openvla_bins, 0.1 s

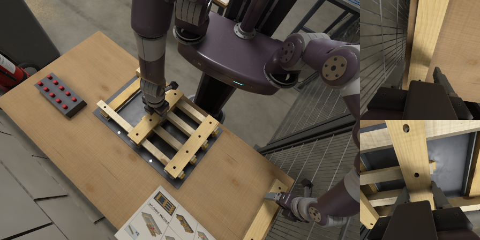R -97 -30 707, -7 35 93, -78 -60 17, 57. L 394 339 672, -7 35 93, -77 -61 17, 74. Base. Camera 768, 7 -35 -93

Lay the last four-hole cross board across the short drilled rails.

128 129 130 128 128 129 128 127 128 128 128 128 128 201 128 128 128
